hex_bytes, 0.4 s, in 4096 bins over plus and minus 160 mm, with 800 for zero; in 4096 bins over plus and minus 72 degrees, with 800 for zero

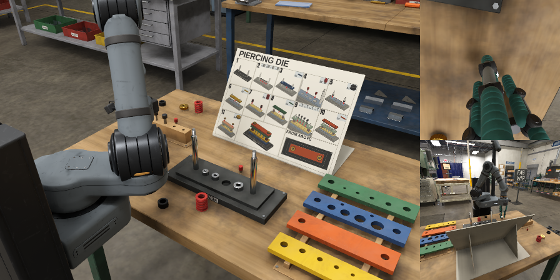R -222 653 938, 0 100 1, 27 1 -96, 34. Base. Camera 686, -2 53 85, 100 3 0

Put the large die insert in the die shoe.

7FF7FC862800800800BBF800800800
